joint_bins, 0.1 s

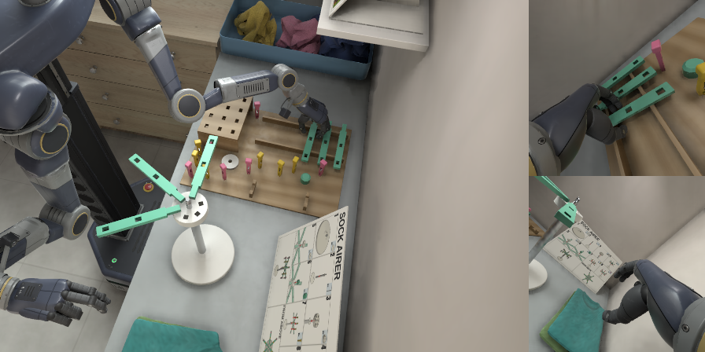R joints 105 18 -10 109 85 -108 -65, 255 -476 1046, 59 -2 -81, 80 21 57, 70, tips 15 4 125, 24 89 126, 6 89 125, -10 40 66, -21 39 60. L joints -31 48 79 70 -22 -56 -46, 604 259 824, 0 0 -100, -100 -1 0, 34, tips 15 -22 124, 24 -71 125, 7 -70 125, -10 -40 66, -21 -39 60. Torso joints 627. Base. Camera 623 -575 1893, -10 50 -86, 97 25 3

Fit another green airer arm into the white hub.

128 128 128 128 128 128 128 188 128 128 128 128 128 128 128 128 128 128 128 128 128 128 128 128 128 128 128 128 128 128 92 128 128 128 128 128 128 128 128 128 128 128 128 128 128 128 128 128 128 128
